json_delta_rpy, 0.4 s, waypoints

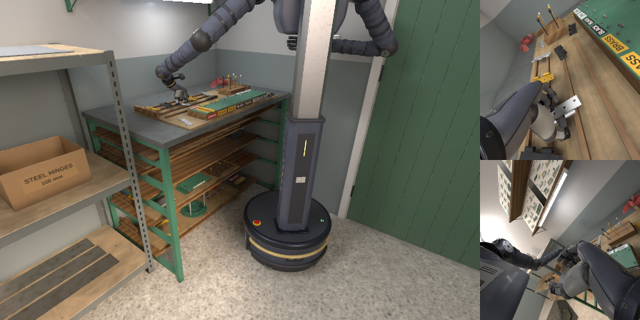R 235 -7 1221, -75 66 9, 66 75 -1, 45, tips 15 17 124, 21 77 125, 4 77 125, -12 78 122, -27 80 109. L 216 604 878, -4 -7 -100, -88 47 0, 19, tips 17 -23 107, 17 -71 108, 6 -43 74, -10 -40 66, -22 -39 60. Base. Camera -1298 386 1314, 88 -6 -46, -7 -100 1

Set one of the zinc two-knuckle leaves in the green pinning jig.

{"right": {"position": {"x": 0.7, "y": 0.9, "z": -0.2}, "rotation": {"roll": -0.1, "pitch": -0.2, "yaw": -0.2}, "thumb": {"thumb_x": 0.0, "thumb_y": -0.9, "thumb_z": 0.1}, "index": {"index_x": 0.0, "index_y": 0.8, "index_z": 0.1}, "middle": {"middle_x": 0.0, "middle_y": -0.3, "middle_z": -0.3}, "ring": {"ring_x": 0.0, "ring_y": -0.2, "ring_z": 0.0}, "little": {"little_x": 0.1, "little_y": -0.1, "little_z": 0.0}}, "left": {"position": {"x": 0.0, "y": -0.1, "z": -1.9}, "rotation": {"roll": -0.4, "pitch": -0.2, "yaw": 0.1}, "grip": 0.15, "thumb": {"thumb_x": 0.0, "thumb_y": -3.7, "thumb_z": -0.5}, "index": {"index_x": -0.1, "index_y": 5.1, "index_z": -0.6}, "middle": {"middle_x": 0.0, "middle_y": 0.0, "middle_z": 0.2}, "ring": {"ring_x": -0.1, "ring_y": -0.3, "ring_z": -1.0}, "little": {"little_x": 0.7, "little_y": 0.2, "little_z": -0.5}}}
